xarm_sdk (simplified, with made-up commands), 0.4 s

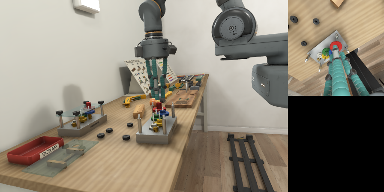R 470 -33 926, 0 0 -100, 14 -99 0, 25. Base. Camera 268 638 1062, 35 -92 -19, -94 -34 -8
arm.set_servo_cartesian([469.6, -32.5, 926.5, 180.0, -0.2, 8.0])
arm.set_gripper_position(169)
base.move(0.0, 0.0, 0.0)

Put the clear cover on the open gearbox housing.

arm.set_servo_cartesian([504.3, 24.8, 953.0, 180.2, 0.3, 6.6])
arm.set_gripper_position(484)
